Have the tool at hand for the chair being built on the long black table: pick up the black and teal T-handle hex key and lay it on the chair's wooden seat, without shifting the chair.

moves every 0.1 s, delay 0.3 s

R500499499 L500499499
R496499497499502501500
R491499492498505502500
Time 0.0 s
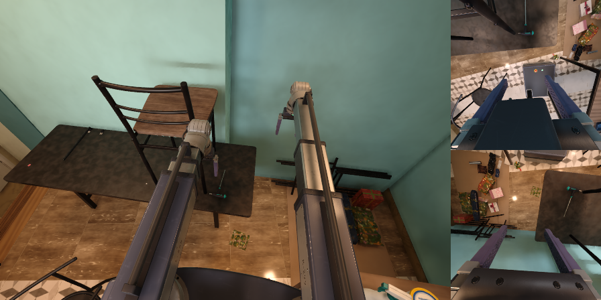C549 R573681430500600500401500515080e569618406 L479681373500600500599500485080e475618348

R485499488498507504500
R482498486497509505500
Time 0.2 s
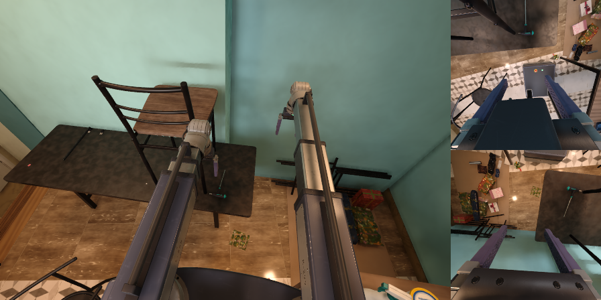C549 R573681430500600500401500516080e569618406 L479681373500600500599500485080e475618348

R479498484496510506500
R477498484496511506496
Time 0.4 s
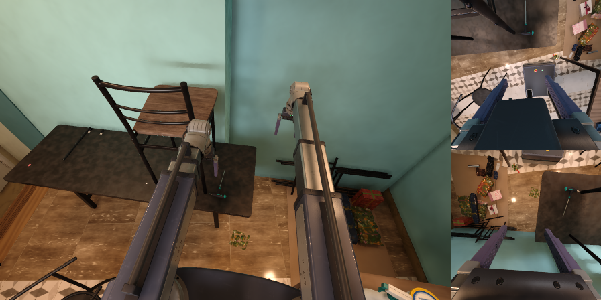C549 R571681429498600498402499519080e569618405 L479681373500600500599500485080e475618348

R475497483496512506500
R474497483496513507495
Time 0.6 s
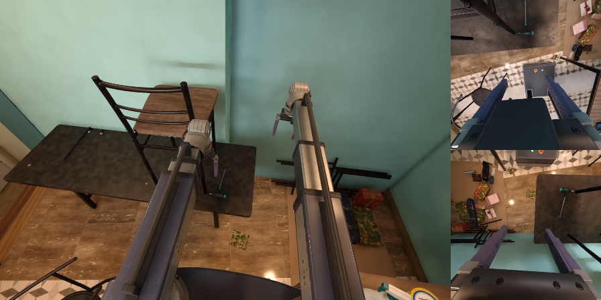C549 R567680426494600496404495527080e567618403 L479681373500600500599500485080e475618348

R472496483495514508505
R470495483495514508500
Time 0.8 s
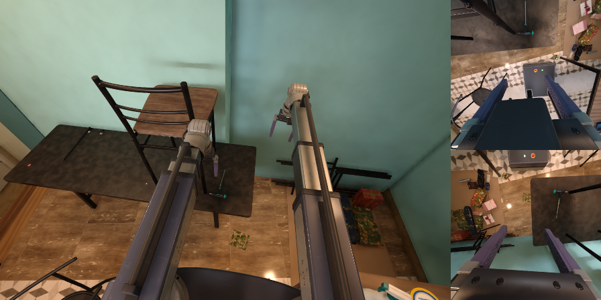C549 R563680423490599495406493532080e566618402 L479681373500600500599500485080e475618348

R469494483494515508500
R469494484494515508500
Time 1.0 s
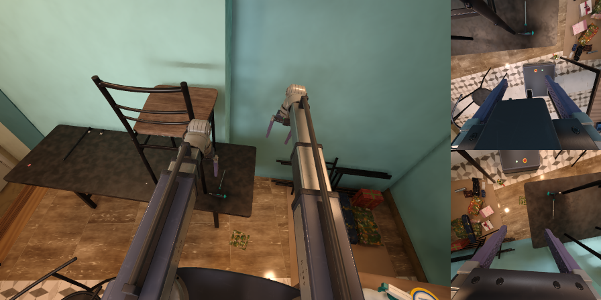C549 R557680419484598493410489543075e564618399 L479681373500600500599500485080e475618348

R467493485494516509500
R466492485495516509496
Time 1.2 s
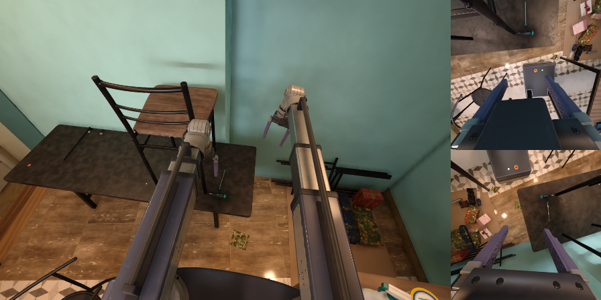C549 R552679417480598491414487549075e563618398 L479681373500600500599500485080e475618348

R465491486494516509500
R465491486494516509495
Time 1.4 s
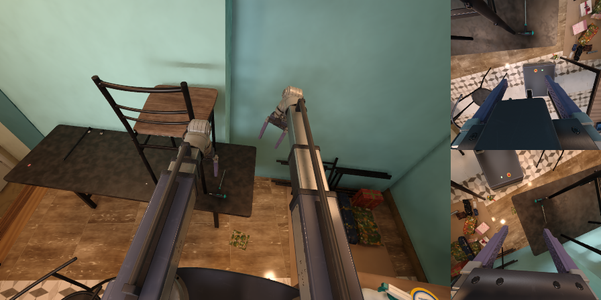C549 R545678413472595489422484561075e560618395 L479681373500600500599500485080e475618348

R465490488494517509505
R466489490494517509500
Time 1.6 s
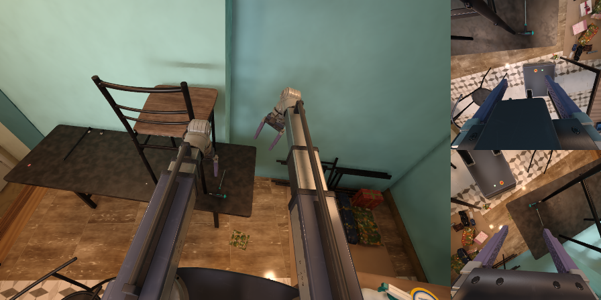C549 R540677411467594490428482567075e559618393 L479681373500600500599500485080e475618348

R467489492494517509500
R468488494494517509500
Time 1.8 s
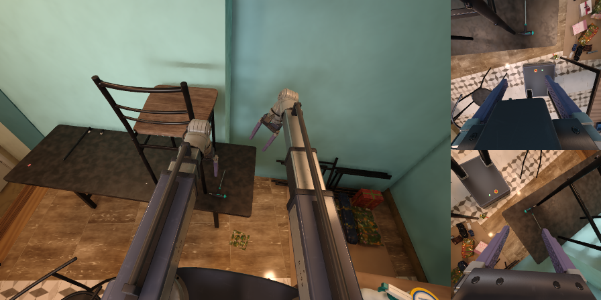C549 R532675408459591490439481577070e555618389 L479681373500600500599500485080e475618348

R469488495495517509500 L500499500
R470487496495517509496
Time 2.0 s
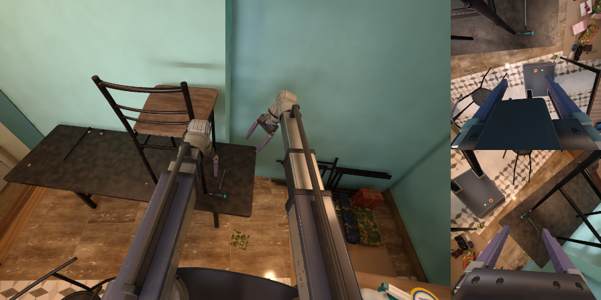C549 R525673407453588491449481584070e553618387 L479681373500600500599500485080e475618348

R471487496494516509500
R472487497494516509500
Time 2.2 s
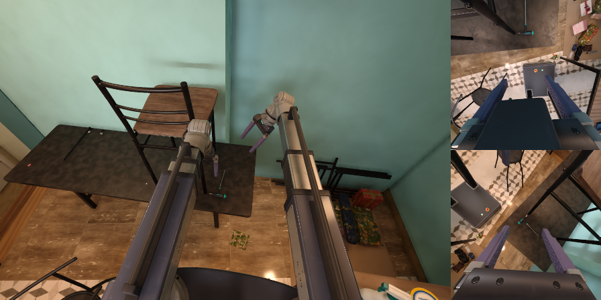C549 R521672406449585493458482589070e552618386 L479681373500600500599500485080e475618348

R473487499495515509500
R475488500495515508500
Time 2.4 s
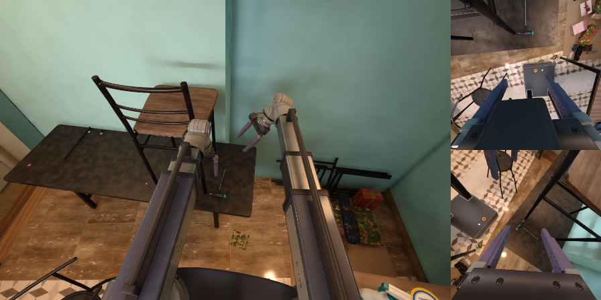C549 R514669405442581497472484594066e549618382 L479681373500600500599500485080e475618348

R477488500495515508500
R479488501495514508496
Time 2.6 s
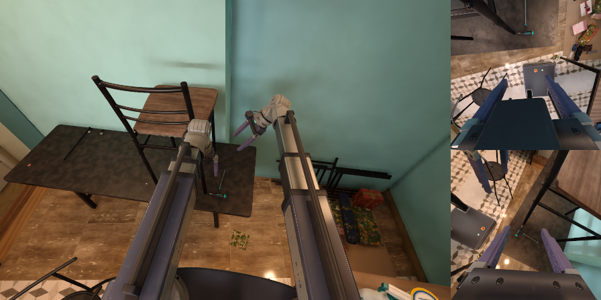C549 R510667405438579499480485597066e548618381 L479681373500600500599500485080e475618348

R481488502496513508500
R483489503496512507495
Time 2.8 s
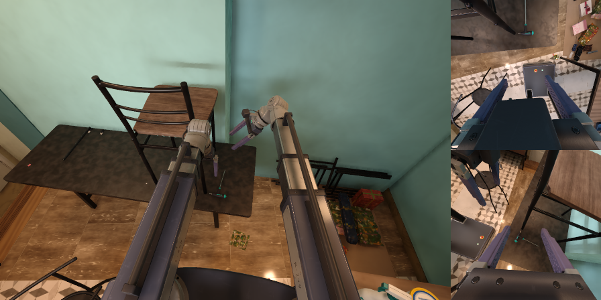C549 R504665405433575503493489599066e546618378 L479681373500600500599500485080e475618348

R485490502496512506505
R487491502496511506500
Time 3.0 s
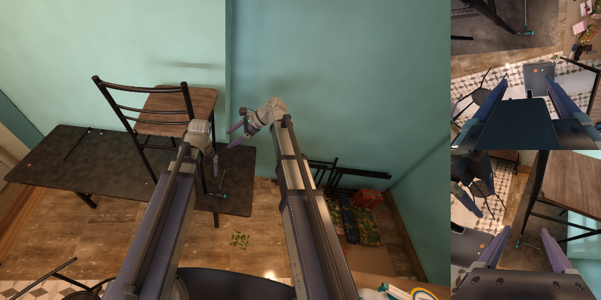C549 R501663405431572506500491600066e545618376 L479681373500600500599500485080e475618348

R489492502497510505500
R490492502497509505500
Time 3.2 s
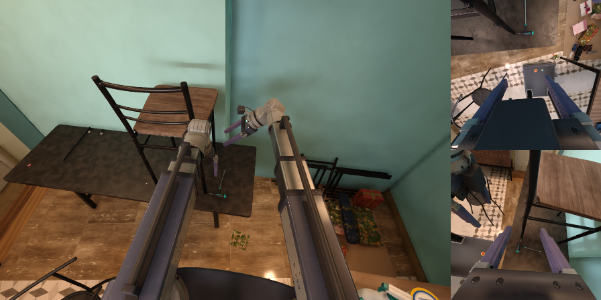C549 R497661406428569511510495599061e543618374 L479681373500600500599500485080e475618348

R493494502498506504500
R496496501499503502503
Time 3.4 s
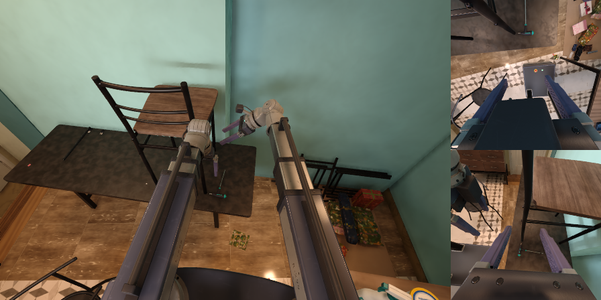C549 R495660406427566514517498599061e542618372 L479681373500600500599500485080e475618348

hold
hold
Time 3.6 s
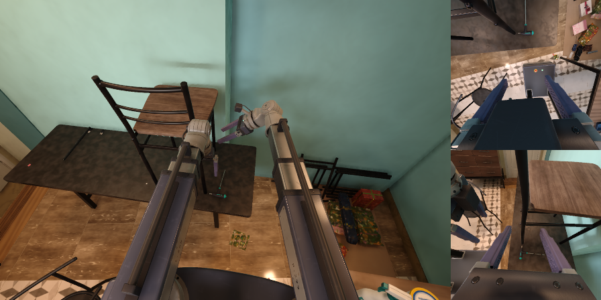C549 R493658407426565517522500598061e541618371 L479681373500600500599500485080e475618348

hold
R500499499500500500496
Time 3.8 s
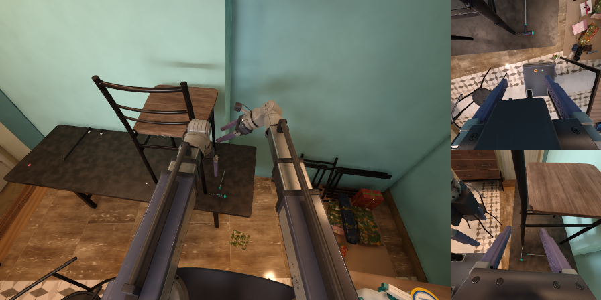C549 R493658407425564517522500597061e541618371 L479681373500600500599500485080e475618348

hold
hold
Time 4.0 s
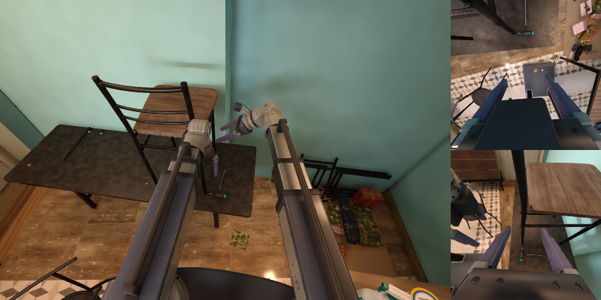C549 R493658407425564517522500597064e541618371 L479681373500600500599500485080e475618348

R500499500500500500506
hold
hold
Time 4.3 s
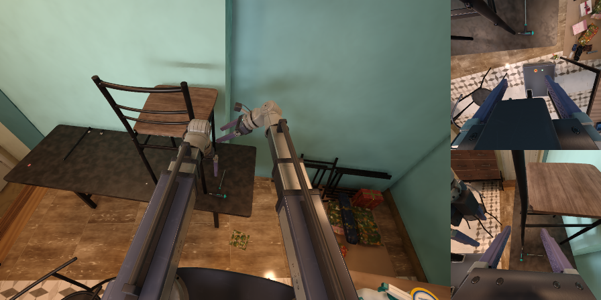C549 R493658407425564517522500597060e541618371 L479681373500600500599500485080e475618348

hold
hold
hold
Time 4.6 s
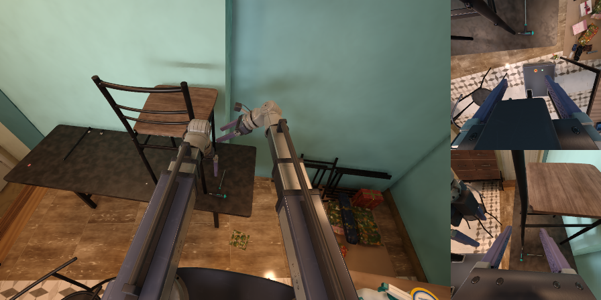C549 R493658407425564517522500597060e540618371 L479681373500600500599500485080e475618348

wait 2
R500501499 L500501499
R500504499e500505499 L500504499e500505500
R500508500e500509499 L500508500e500509500
R500512500e500513500 L500512500e500513500
R500516500e500517500 L500516500e500517500
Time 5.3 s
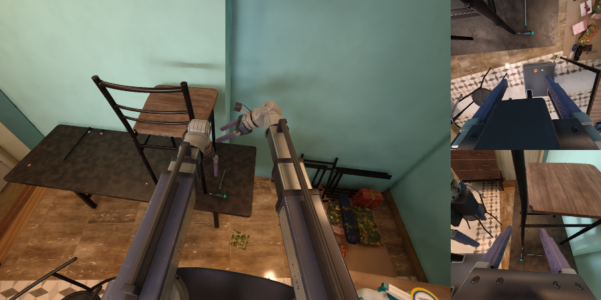C549 R493658407425564517522500597060e540618371 L479681373500600500599500485080e475618348

R501519499e500520499 L500520499e500520500
R501523499e500523499 L500523500e500523500
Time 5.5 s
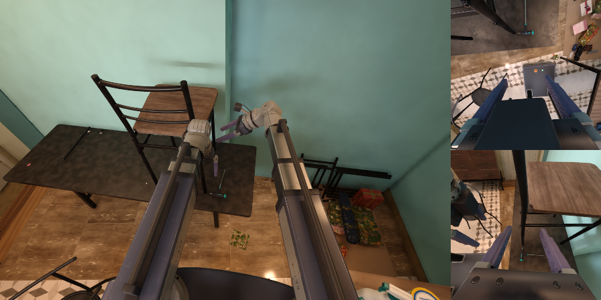C549 R493658407425564517522500597060e540619371 L479681373500600500599500485080e475619348

R501526499e499525500 L500526500e500525500
R500529500e498525500 L501529500e500525500
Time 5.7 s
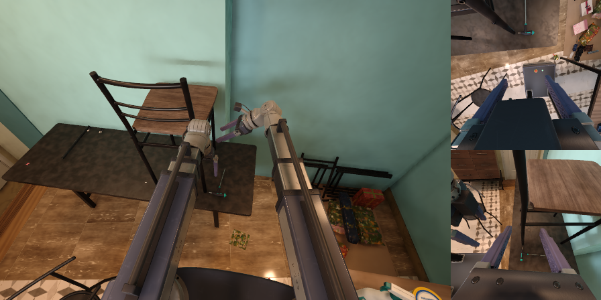C549 R493658407425564517522500597060e540619371 L478681373500600500599500485080e475619348

R500530500e497525501 L501531499e500525500
R500529500e498525500 L500530499e500525500
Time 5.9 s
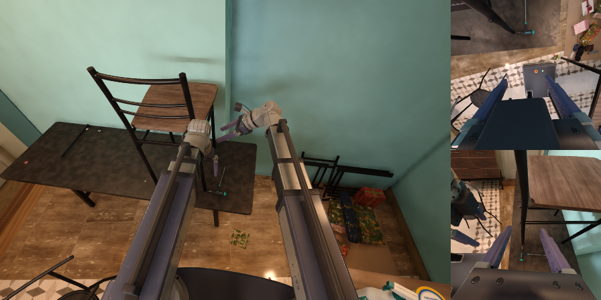C549 R493658407425564517522500597060e541619371 L478681373500600500599500485080e475619348

R500528499e499525500 L500531499e500525500
R500528499e499526500 L500531500e500526500
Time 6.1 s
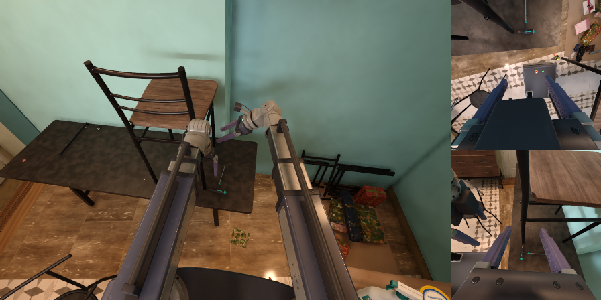C549 R493659407426565517522500597060e540618371 L478681373500600500599500485080e475618348

R500527500e499525500 L500530500e500525500
R500528500e499525500 L500532500e500525500
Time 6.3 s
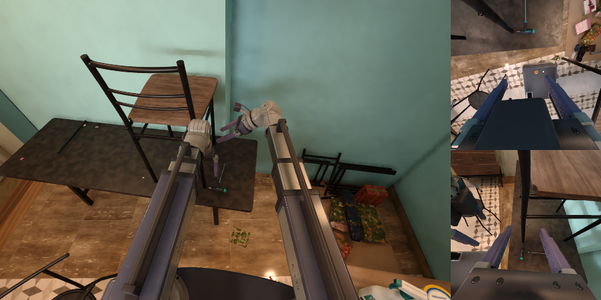C549 R493659407426565517522500597060e540618371 L479681373500600500599500485080e475618348

R500528500e499525500 L500532500e500525500
R500528499e499525500 L500531500e500525500
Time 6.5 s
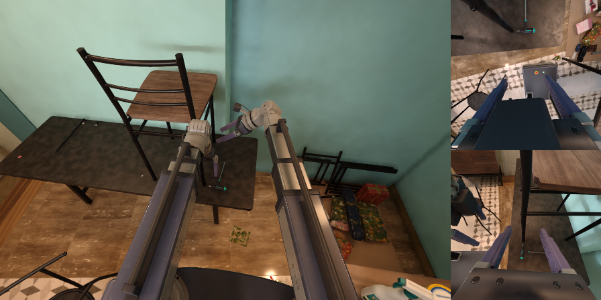C549 R493659407426565517522500597060e540619371 L479681373500600500599500485080e475619348

R501528500e500525500 L500531499e500525500
R501528500e500525500 L500532499e500525499
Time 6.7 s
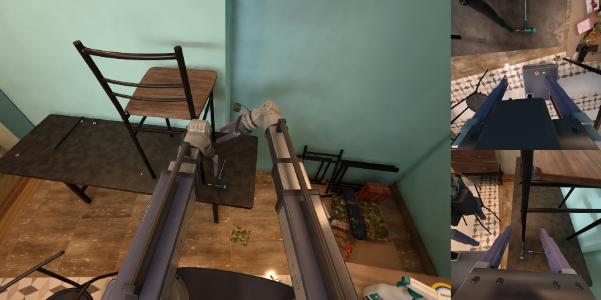C549 R493659407426565517522500597060e540618371 L479681373500600500599500485080e475618348

R501528500e500525500 L500532499e500525500
R500527499e500525499 L501530500e500525500
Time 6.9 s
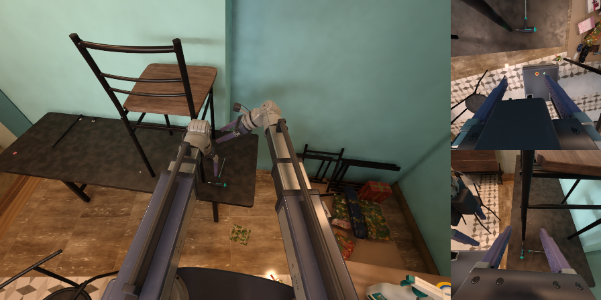C549 R493659407426566517522500597060e540619371 L479681373500600500599500485080e475619348

R500527499e500525499 L501531500e500525500
R500528499e499526499 L500532500e500526500
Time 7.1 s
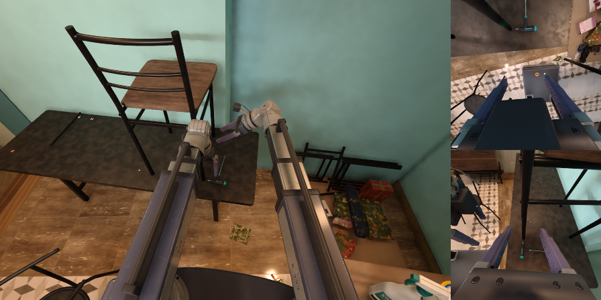C549 R493659407427566517522500597060e540619371 L478681373500600500599500485080e475619348

R500529500e499526500 L500532500e500526500
R500529500e499526500 L500532500e500526500
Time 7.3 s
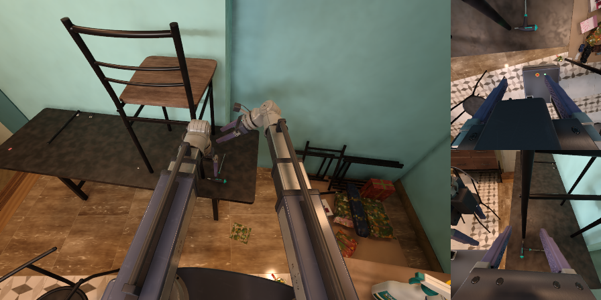C549 R493659407426566517522500597060e540619371 L479681373500600500599500485080e475619348

R500527500e500526500 L500531499e500526500
R500527499e500525499 L500531499e500525499
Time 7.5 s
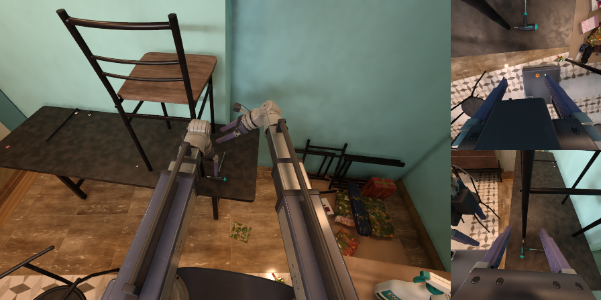C549 R493659407427566517522500597060e540619371 L479681373500600500599500485080e475619348

R501527499e500525499 L500531499e500525500
R501527500e500525500 L500530500e500525500
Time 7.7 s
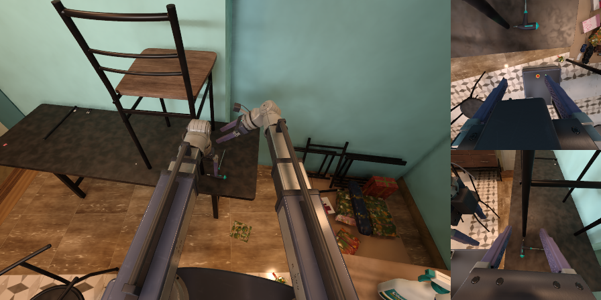C549 R493659407427566517522500597060e540619371 L479681373500600500599500485080e475619348

R500528500e499525500 L500532500e500525500
R500528500e499525500 L500531500e500525500
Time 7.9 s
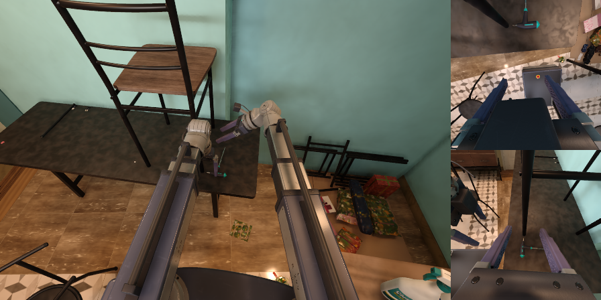C549 R493659407426566517522500597060e540619371 L479681373500600500599500485080e475619348

R500527499e499525499 L500531500e500525500
R500527500e500525499 L500531500e500525500
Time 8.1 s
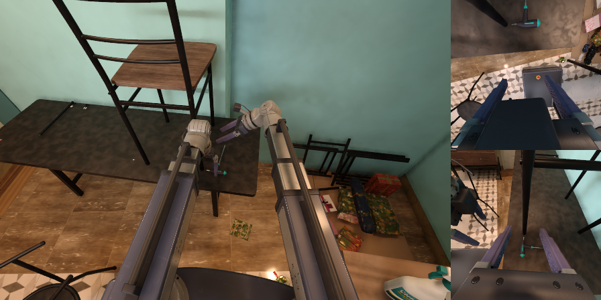C549 R493659407426566517522500597060e540619371 L479681373500600500599500485080e475619348

R500528500e500525500 L500531500e500525500
R500528500e499525500 L500531499e500525500
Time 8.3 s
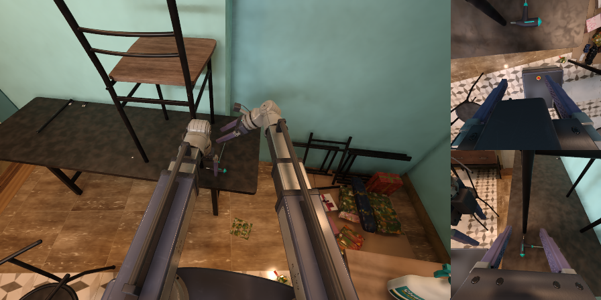C549 R493659407427566517522500597060e540619371 L479681373500600500599500485080e475619348

R500528499e500526499 L500531499e500526500
R500527499e500525499 L501531499e500525500
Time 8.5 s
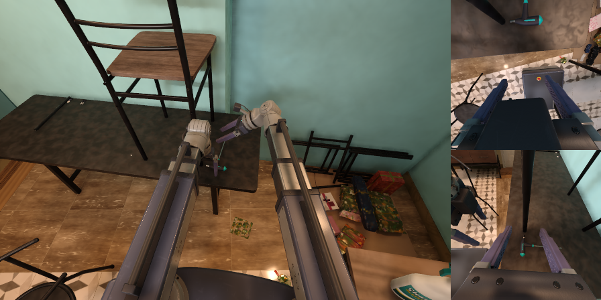C549 R493659407426565517522500597060e540619371 L478681373500600500599500485080e475619348

R500527500e500525500 L501531500e500525500
R500528500e500525500 L500531500e500525500
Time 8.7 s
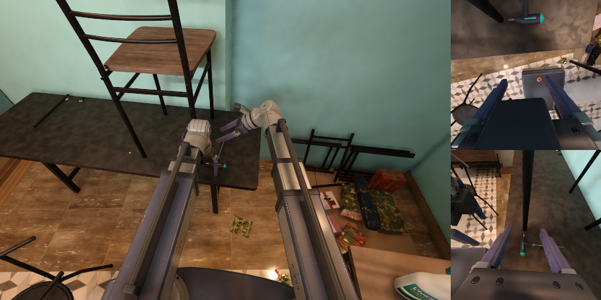C549 R493659407426566517522500597060e540619371 L478681373500600500599500485080e475619348

R501527500e500525500 L500530500e500525500
R501524499e501525499 L500527500e500525500
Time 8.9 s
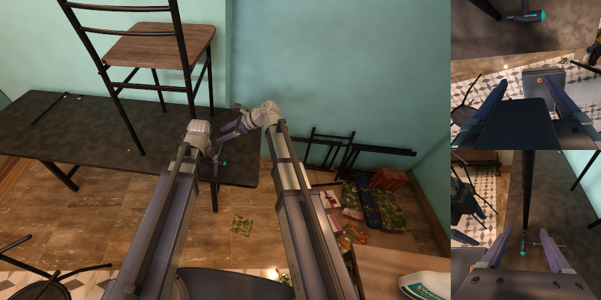C549 R493659407426566517522500597060e540619371 L479681373500600500599500485080e475619348

R501520499e503525499 L500524500e500525500
R500516500e501519499 L500518500e500519500
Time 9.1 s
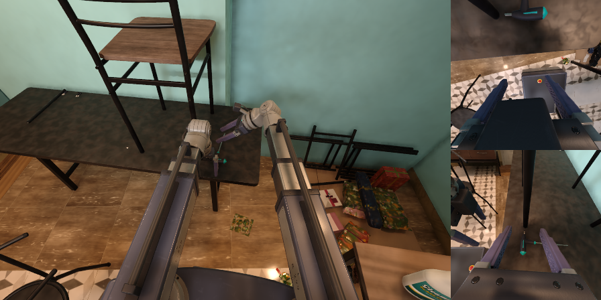C549 R493659407426566517522500597060e540619371 L479681373500600500599500485080e475619348

R500511500e500513500 L500512499e500513500
R500506500 L500506499
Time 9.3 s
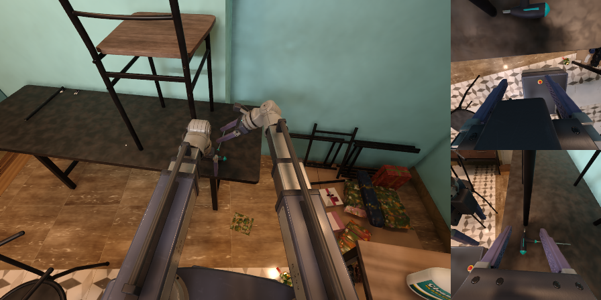C549 R493659407426565517522500597060e540619371 L479681373500600500599500485080e475619348

R500503499 L500503499
hold
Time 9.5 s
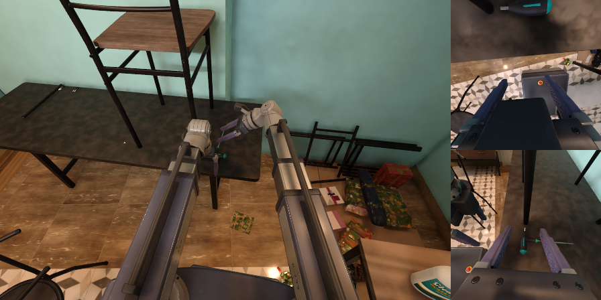C549 R493658407425564517522500597060e541618371 L478681373500600500599500485080e475618348

hold
hold
